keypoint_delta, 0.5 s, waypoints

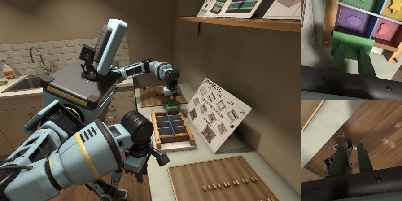R -50 474 328, 0 100 0, -38 0 -92, 22. L 119 547 902, 1 100 0, -99 1 -14, 24. Base. Camera 674, -2 49 87, 100 4 0

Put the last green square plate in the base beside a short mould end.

R500500500500499500500500500 L451500313521500504475501496 B500500500
